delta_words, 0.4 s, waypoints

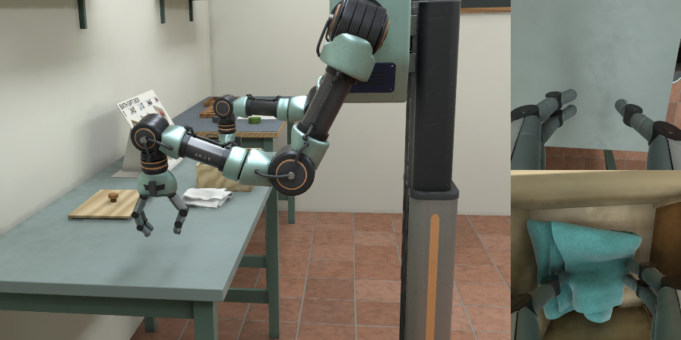R -101 528 2071, 0 100 4, 14 -4 99, 73, tips 0 -46 145, 12 45 147, -12 44 147. L -225 478 1394, 3 98 17, 99 -1 -12, 50, tips 0 34 146, 12 -33 147, -12 -33 147. Base. Camera 563, -1 24 97, 100 2 0

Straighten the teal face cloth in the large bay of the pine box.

R left 1 down 1 near 1 tipaway 0 close 47t500528496i500477498m500480498 L right 0 close 1t500501500i500500500m500500500 B500500500
